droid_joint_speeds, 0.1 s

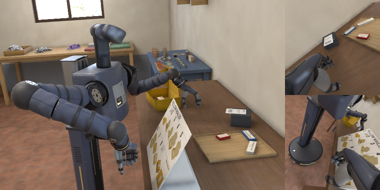R joints 23 114 -43 125 -40 63 80, 271 -359 915, 0 0 -100, -17 99 0, 42, tips 15 18 124, 21 75 126, 4 75 125, -12 75 121, -28 78 109. L joints -24 54 36 129 56 -79 29, 398 423 887, 3 -13 -99, -98 -22 0, 54, tips 15 -12 124, 21 -81 126, 4 -82 125, -12 -82 122, -28 -84 109. Torso joints 631. Base. Camera 691 -1257 1517, -32 90 -31, 95 32 -6

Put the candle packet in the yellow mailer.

[0.00, 0.01, -0.01, 0.00, 0.00, 0.00, -0.01, 0.56, 0.000, 0.000, 0.000, 0.000, 0.000, 0.000, 0.000, 0.000, 0.000, 0.000, 0.000, 0.000, 0.000, 0.000, 0.000, 0.90, 0.48, -1.33, -0.07, -0.45, 0.08, 0.90, 0.44, 0.000, 0.000, 0.000, 0.000, 0.000, 0.000, 0.000, 0.000, 0.000, 0.000, 0.000, 0.000, 0.000, 0.000, 0.000, 0.000, 0.000, 0.000, 0.00]
